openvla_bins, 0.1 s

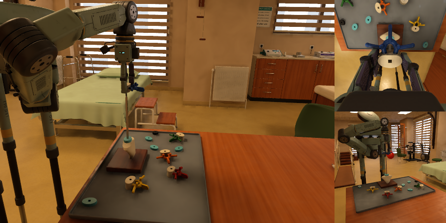R -147 -90 848, -3 95 32, -7 32 -95, 49. Base. Camera 501, 2 -95 -32

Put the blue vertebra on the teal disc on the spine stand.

128 129 129 128 128 128 86 128 128 128
